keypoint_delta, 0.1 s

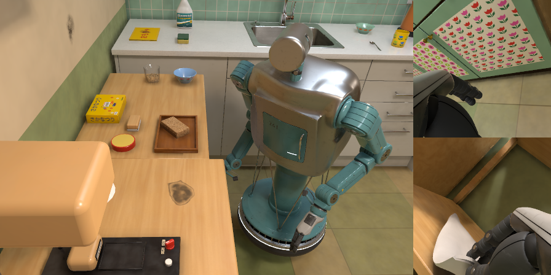R 5 1164 1203, -49 85 -20, -79 -53 -32, 3, tips 15 34 125, 25 52 126, 6 52 126. L 416 1071 813, 0 100 0, 68 0 73, 96, tips 15 12 123, 21 -106 124, 4 -106 125. Camera 1519, 2 58 82, 100 -3 0

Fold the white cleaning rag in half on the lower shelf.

R490469495497497497504502500t501515495i497491496m499494497 L500500500
